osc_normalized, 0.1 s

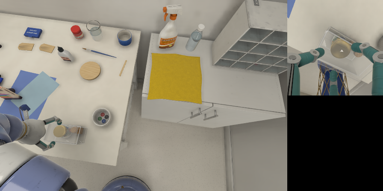R 678 -205 114, 0 0 -100, -68 -73 0, 67, tips 0 -33 145, 43 20 146, -40 18 147. Camera 426 -494 710, 24 -21 -95, -60 -80 2

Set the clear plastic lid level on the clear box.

[-0.010, 0.006, -0.021, 0.001, 0.000, 0.013, 0.26, 0.000, 0.000, 0.000, 0.000, 0.000, 0.000, 0.000, 0.000, 0.000]
